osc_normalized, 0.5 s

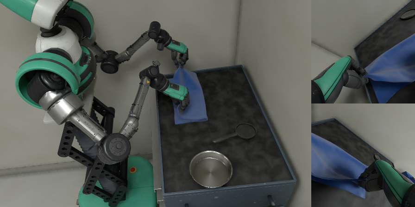R 441 -56 60, 5 -1 -100, 99 -12 5, 0, tips 14 36 125, 20 50 125, 3 49 126, -13 47 122, -28 49 109. L 467 177 104, -1 1 -100, -100 0 1, 1, tips 15 -35 125, 22 -52 126, 4 -51 126, -12 -47 121, -28 -49 110. Camera 398 -898 889, -6 72 -69, 99 -4 -13

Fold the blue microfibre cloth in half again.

[0.394, -0.092, 0.327, 0.000, 0.063, 0.167, 1.00, 0.000, 0.000, 0.000, 0.000, 0.000, 0.000, 0.000, 0.000, 0.000, 0.000, 0.000, 0.000, 0.000, 0.000, 0.000, 0.209, -0.017, 0.032, 0.000, 0.000, 0.000, 1.00, 0.000, 0.000, 0.000, 0.000, 0.000, 0.000, 0.000, 0.000, 0.000, 0.000, 0.000, 0.000, 0.000, 0.000, 0.000]
